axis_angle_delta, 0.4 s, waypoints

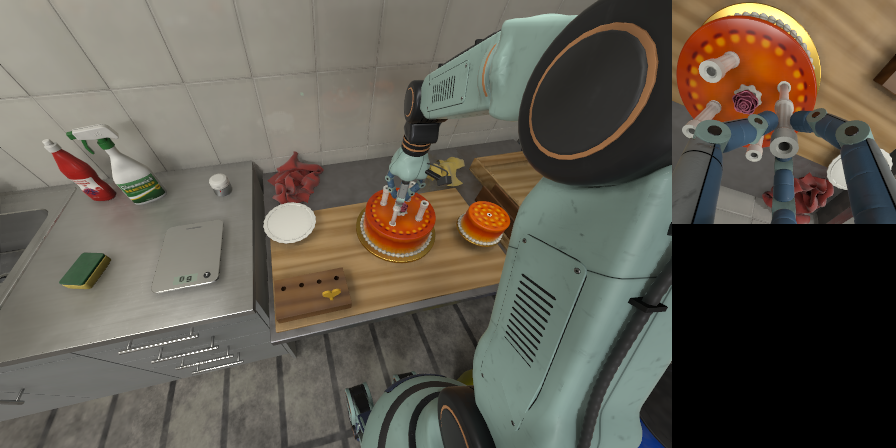R 456 -71 220, -1 0 -100, 0 100 0, 14, tips 0 -15 146, 13 8 146, -13 7 146. Base. Camera 45 194 686, 60 -13 -79, -21 -98 0

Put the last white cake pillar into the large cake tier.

position: 0.1 0.0 -5.5; rotation: -0.16 -0.95 -0.25 0.1; gripper: 0.0; thumb: 0.0 0.6 -0.3; index: -0.6 -0.3 -0.3; middle: 0.8 -0.4 -0.4
